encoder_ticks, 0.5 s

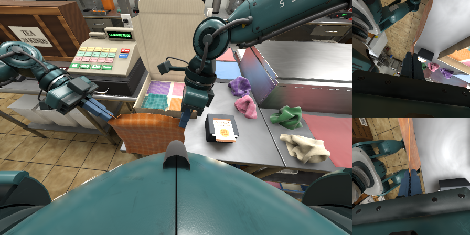R joints 137 19 -127 118 -34 51 -21, 305 -20 215, -22 23 -95, 96 -10 -25, 2. L joints 123 75 -125 117 -38 72 119, 328 210 218, -25 -68 -69, 96 -10 -25, 2. Torso joints 435. Base. Head 0 52. Camera 104 0 496, 62 0 -79, 0 -100 0
3603,2265,605,3395,1666,2627,1813,2,3446,2906,625,3383,1614,2863,3400,2,435,0,0,2048,2048,2640

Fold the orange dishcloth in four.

3522,2256,585,3274,1646,2674,1742,0,3370,2791,637,3246,1662,2849,3327,0,435,0,0,2048,2047,2639
